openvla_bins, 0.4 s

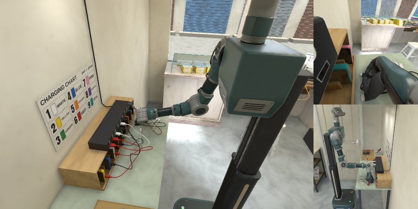R -129 111 1186, -47 55 69, 53 -45 72, 1, tips 19 35 106, 19 58 107, 6 43 68, -10 40 61, -21 40 56. Base. Camera 731, 3 -84 -54

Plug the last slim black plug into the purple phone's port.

128 126 126 128 128 128 0 128 128 128 128 128 128 128 128 126 128 129 126 128 129 126 128 128 128
